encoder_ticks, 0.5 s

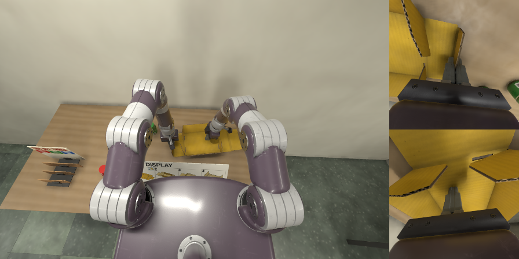R joints -9 67 36 55 37 26 -122, 474 -66 18, -3 26 -97, -99 -12 0, 0. L joints -6 66 19 89 1 5 13, 426 150 33, 0 0 -100, -12 99 0, 7. Torso joints 855. Base. Camera 6 3 915, 51 1 -86, 3 -100 0
1949,2808,2459,2677,2466,2341,659,0,1978,2801,2260,3066,2054,2110,2193,7,855,0,0,2048

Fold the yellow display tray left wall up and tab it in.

1949,2833,2455,2659,2470,2342,655,0,1976,2783,2259,3077,2050,2119,2198,7,854,0,0,2048
